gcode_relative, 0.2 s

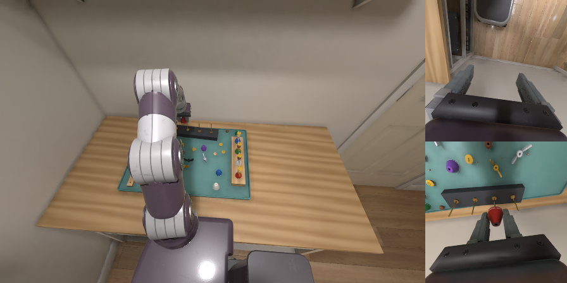R 138 -694 963, 3 -34 -94, 100 6 1, 31. L 404 88 1074, 0 0 -100, 0 100 0, 94. Base. Head -86 52. Camera -54 -77 1588, 4 -61 -79, -100 -7 0

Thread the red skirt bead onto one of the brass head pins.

T1 G91 G1 X-33.1 Y-8.9 Z-0.2 A0.1 B0.3 C-3.5 S28.4
